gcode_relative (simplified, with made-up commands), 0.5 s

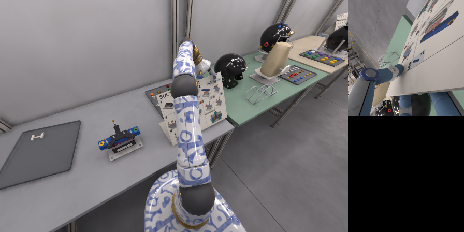R 477 -426 241, -40 -55 -73, 87 1 -49, 0, tips 0 -12 145, 4 1 146, -5 1 146. Base. Head -30 47. Camera 9 111 657, 59 -34 -73, -50 -87 0

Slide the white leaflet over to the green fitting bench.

G91 G1 X-0.9 Y0.0 Z4.5 A0.0 B0.0 C0.0 S26.7
